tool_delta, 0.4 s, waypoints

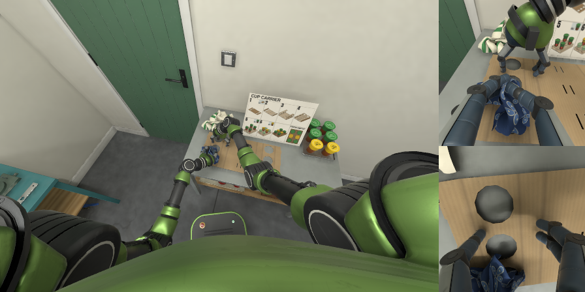R 7 870 529, 4 100 -1, 97 -4 -24, 85, tips 0 -54 149, 12 48 146, -12 48 146. L -45 804 438, 21 53 82, 97 -1 -24, 0, tips 0 -3 143, 12 -11 150, -12 -26 145. Base. Head -6 60. Camera 1684, 0 87 50, 100 0 0

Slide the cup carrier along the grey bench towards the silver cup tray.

R474505508498500500499t500503497i500502501m500503501 L496487505501534501500t500480486i500533482m500501500 B500500500 E499500
